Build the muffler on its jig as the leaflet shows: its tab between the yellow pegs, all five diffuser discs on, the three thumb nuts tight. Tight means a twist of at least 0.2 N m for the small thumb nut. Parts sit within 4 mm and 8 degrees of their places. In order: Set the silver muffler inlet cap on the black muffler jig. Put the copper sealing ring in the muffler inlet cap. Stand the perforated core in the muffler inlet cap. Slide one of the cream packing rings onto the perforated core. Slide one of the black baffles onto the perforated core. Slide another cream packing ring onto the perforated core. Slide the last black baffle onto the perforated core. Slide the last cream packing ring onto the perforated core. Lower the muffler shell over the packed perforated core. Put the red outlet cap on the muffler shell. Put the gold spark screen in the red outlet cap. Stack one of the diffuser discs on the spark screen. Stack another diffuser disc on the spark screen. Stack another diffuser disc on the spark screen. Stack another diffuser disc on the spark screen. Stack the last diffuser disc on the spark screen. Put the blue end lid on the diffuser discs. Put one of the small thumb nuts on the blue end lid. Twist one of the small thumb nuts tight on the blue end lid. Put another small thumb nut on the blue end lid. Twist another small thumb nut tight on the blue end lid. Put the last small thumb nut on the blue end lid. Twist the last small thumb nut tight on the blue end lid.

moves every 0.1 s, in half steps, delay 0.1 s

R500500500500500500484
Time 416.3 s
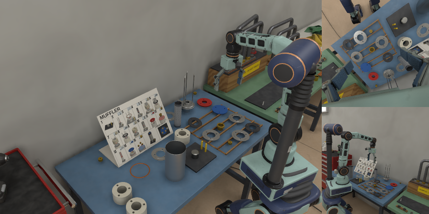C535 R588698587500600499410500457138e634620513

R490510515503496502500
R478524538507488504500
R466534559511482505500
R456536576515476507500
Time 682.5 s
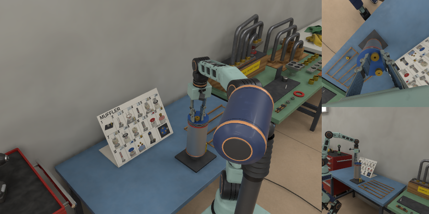C535 R542709535500600500407500464033e564623452

R500500500500398500500
R500500500501400498500
R500500500499400497500
R500500500498398499500
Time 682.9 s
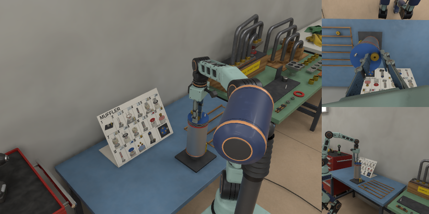C535 R542709535500600500456500410033e565623452

R500500500500402500500
R500500500500402500500e509502501
R500500500500400500500
R502500501500400500500
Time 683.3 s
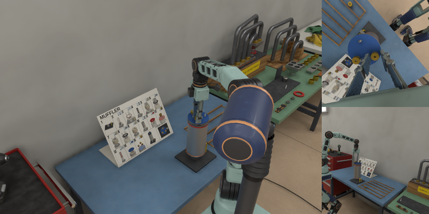C535 R541709535500600500531500405033e566623452

R498500499501400498500
R500500500501398498500
R500500500498400499500
R500500500498400499500
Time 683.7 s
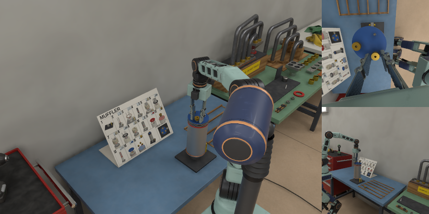C535 R541709535500600500588500452033e567624452

R500500500500424500500
R500500500500464500500
hold
hold
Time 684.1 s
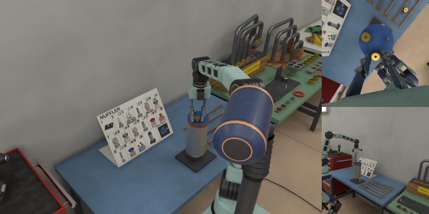C535 R542709535500600500600500505033e567624453

hold
R500500500500500500480
hold
hold
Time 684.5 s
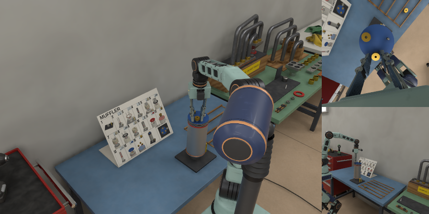C535 R542709535500600500600500505026e567624453

hold
hold
hold
R498500499502524501500
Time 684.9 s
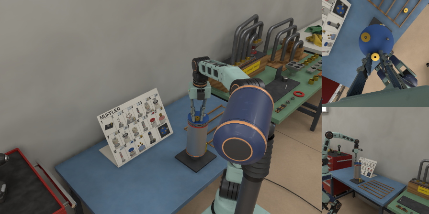C535 R542709535500600500600500505023e567624453

R498500499502568501500
R497500501500598500500
R497500501500606500500
R500500500502608501500
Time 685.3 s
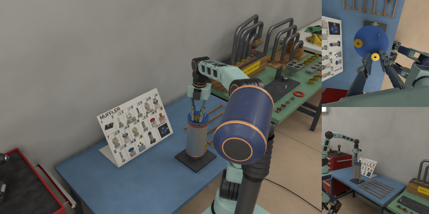C535 R542709535501600500588499453023e566624452

R500502500501610503500
R500502500501610503500
R500502500502608501500e504500500
R500502500502608501500
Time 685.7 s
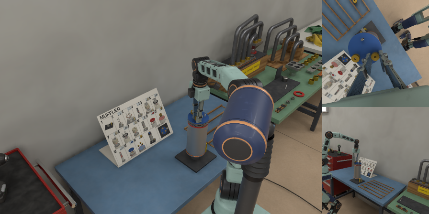C535 R542709535500600500525500403023e565624452

R500502500501608503500
R500502500502608501500
R501502498500610500500
R501502498500610500500
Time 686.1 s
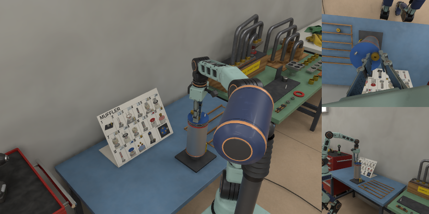C535 R542709536500600500446500416023e566624452

R501502498502608501500
R501502498502608501500
R501502498500610500500
R498500499499608502500
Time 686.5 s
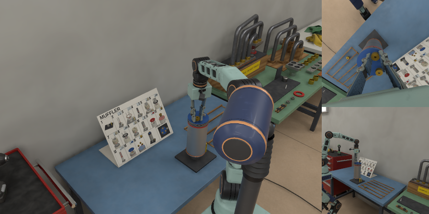C535 R542710536500600500401500483023e565623452

R498500499499608502500
R498500499502610501500
R498500499502608501500
R498500499501610503500
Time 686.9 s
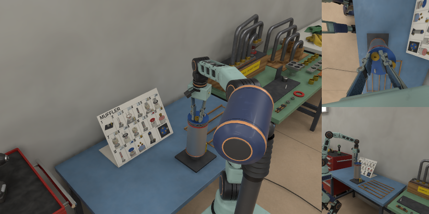C535 R542710536501600500421500561023e564623452

R498500499501608503500
R498500499502608501500
R498500499502608501500
R498500499502610501500
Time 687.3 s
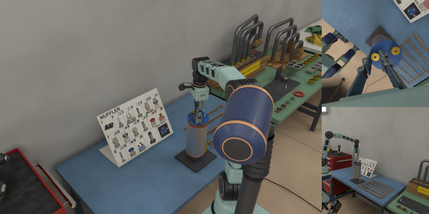C535 R542710535501600500492500600023e563623452

R497500501502608501500
R497500501502606501500
R499500502502608501500
R498500499502582501500
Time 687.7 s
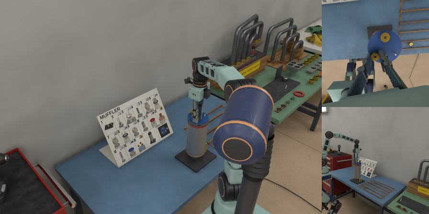C535 R542710535500600499567500574023e562623452

R497500501503540499500
hold
hold
hold
R500500500502500501510
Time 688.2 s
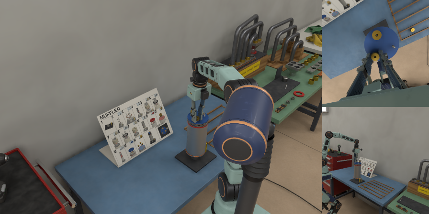C535 R542710535500600500585500552023e562623451

hold
hold
hold
R502500501500476500500
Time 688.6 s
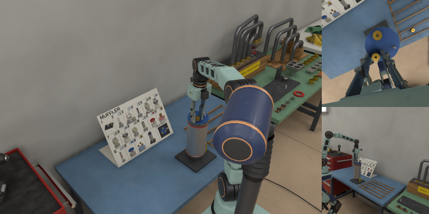C535 R541710535500600500585500552033e562623451

R502500501498432499500
R500500500499402497500e509500504
R500500500501392498500
R501500498500392500500
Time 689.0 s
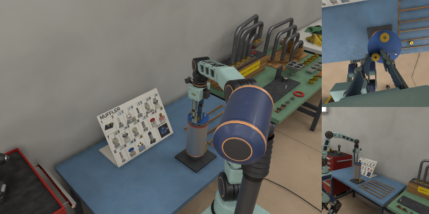C535 R541710536500600500555500584033e563623452

R498500499500390500500
R500500500498392499500
R502500501498392499500
R500500500500392500500
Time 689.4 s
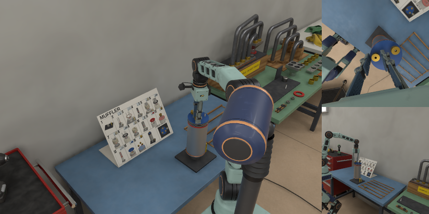C535 R542710535500600500476500597033e563623451

R500500500500394500500
R500500500500392500500
R500500500498392499500
R500500500499392497500
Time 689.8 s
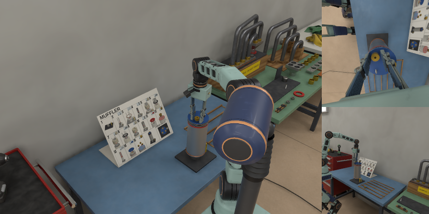C535 R542710535500600500413500549033e564623452

R500500500501392498500
R500500500500392500500
R500500500498394499500
R500502500498392499500
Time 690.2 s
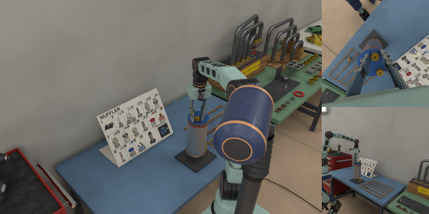C535 R542709535500600500405500468033e564623452

R500500500500390500500
R500500500500392500500e509500501
R500500500500392500500
R500500500500392500500
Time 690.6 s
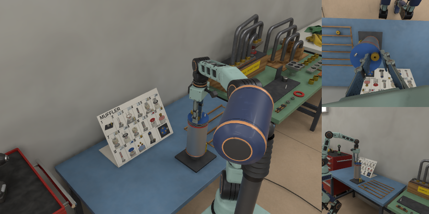C535 R542710535500600500458500409033e565623452

R498500499501394498500
R500500500499392497500
R500500500499390497500
R500500500500392500500
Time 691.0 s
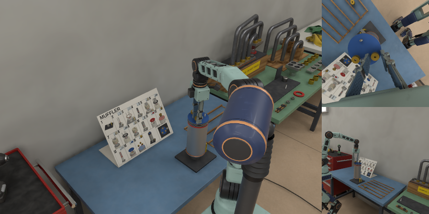C535 R542710535500600500538500408033e566623452

R500500500500392500500
R500500500500392500500
R500500500500394500500e511502505
R500500500500416500500
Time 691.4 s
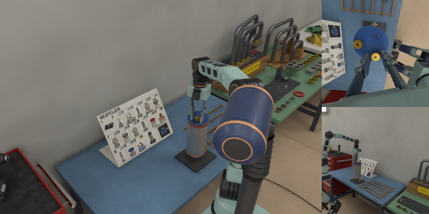C535 R542710535500600500594500465033e567623452

R502500501500460500500
hold
R500500500500500500500
hold
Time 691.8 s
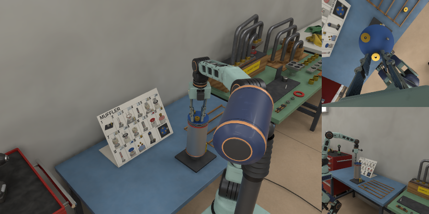C535 R542710535500600500600500503033e568624453

hold
R500500500500500500480
hold
hold
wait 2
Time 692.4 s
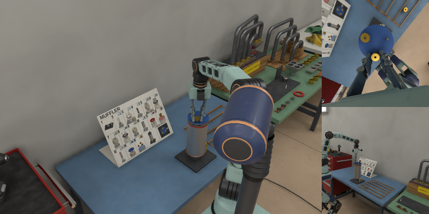C535 R542710535500600500600500503024e568624453

hold
R498500499500524500500
R498500499500568500500
R500500500500600500500
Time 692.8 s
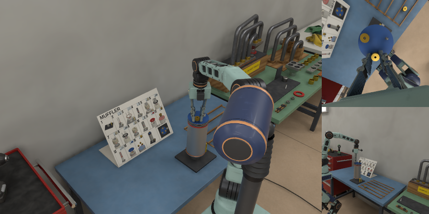C535 R542710535500600500600500496023e568624453

R500500500500606500500
R500500500500608500500
R500500500502608501500
R500500500502610501500
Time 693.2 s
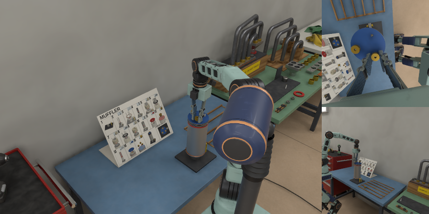C535 R542710535500600500568500427023e567624453

R500498500502608501500
R500498500502610501500
R500498500502608501500
R500498500502608501500
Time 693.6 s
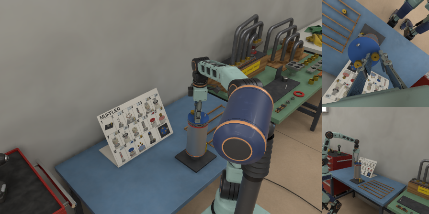C535 R542710536500600500491500400023e565624452

R500498500502610501500
R500498500502610501500
R500498500502608501500
R500498500502608501500
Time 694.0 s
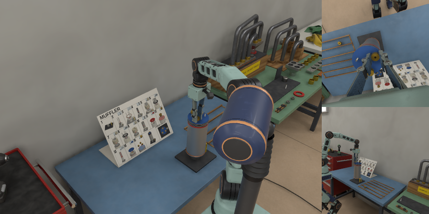C535 R542710536500600499421500439023e565624452

R500498500502608501500
R498498499502608501500
R498498499500610500500
R498498499500610500500
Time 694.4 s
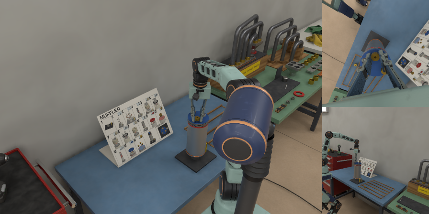C535 R542710536500600500401500516023e564623452

R498498499502608501500
R500498500502610501500
R498498499502610501500
R498498499502610501500e506500499
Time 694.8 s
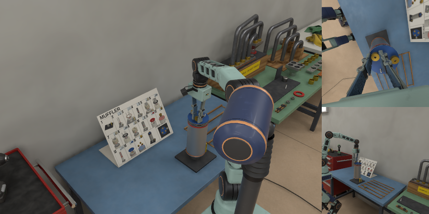C535 R542710536501600500445500584023e563623452

R500498500502608501500
R500498500501608503500
R498498499502606501500
R498498499502606501500
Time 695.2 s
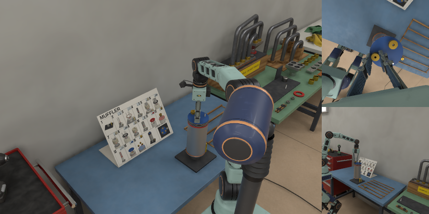C535 R542710536500600499525501597023e563624452

R500498500502608501500
R500498500502586501500
R500498500503540499500
hold
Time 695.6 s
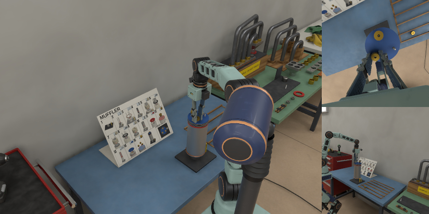C535 R542710535500600499584500554023e562624452

R500498500500502500500
hold
hold
R500498500500498500510
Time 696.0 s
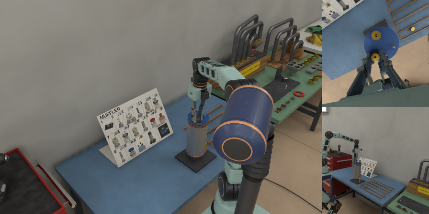C535 R542710535500600500587500550023e562623451

hold
hold
R500500500
R500500500500476500500
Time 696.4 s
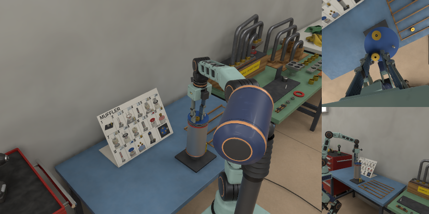C535 R542710536500600500586500551033e562623451

R500500500500432500500
R500500500501402498500
R500500500501392498500
R498500499498390499500
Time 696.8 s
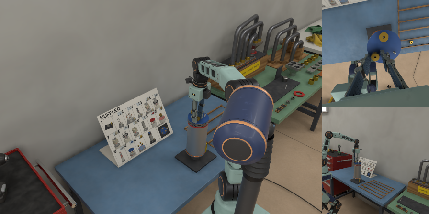C535 R542710536500600500557500582033e563623451

R500500500498394499500
R500500500500392500500
R500500500500394500500
R500500500500392500500
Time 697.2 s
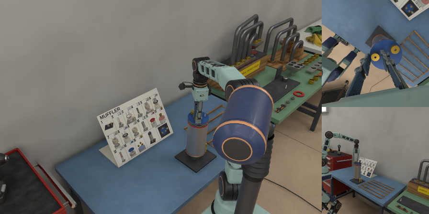C535 R542710536500600500478500598033e563623451

R500500500499392497500
R500500500499392497500
R500500500500392500500
R502500501500390500500e511500502
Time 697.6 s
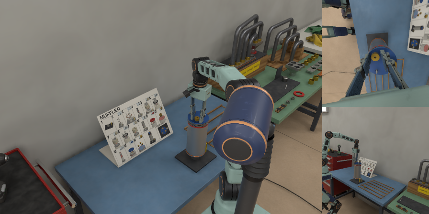C535 R542710535500600500414500551033e563623452

R500500500498392499500
R500500500498394499500
R498500499500392500500
R500500500500394500500
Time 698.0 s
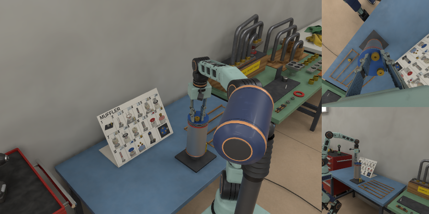C535 R542710536500600500404500471033e565624452

R500500500501392498500
R500502500501390498500
R501500498498392499500
R500500500498392499500
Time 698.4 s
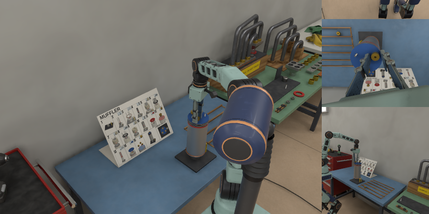C535 R542710535500600501456500410033e565623452

R499500502500392500500
R500500500500394500500
R500500500501392498500
R502500501501392498500
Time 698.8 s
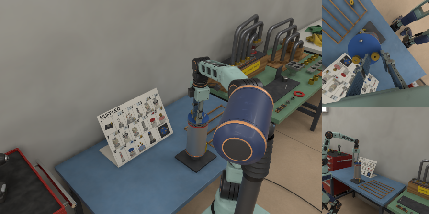C535 R542710535500600500536500407033e566624452

R500500500498392499500e509500504
R500500500498392499500
R500500500500392500500
R498500499500416500500
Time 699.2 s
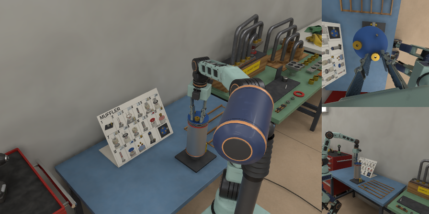C535 R542710536500600500593500463033e567624453

R500500500500460500500
hold
hold
R500500500500500500480
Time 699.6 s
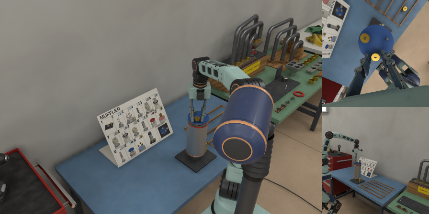C535 R542710536500600500600500501033e567624453

hold
hold
hold
hold
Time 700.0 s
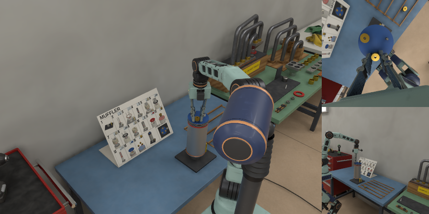C535 R542710536500600500600500501024e567624453

hold
R500498500500508500500
R500498500500546500500
R500498500500588500500
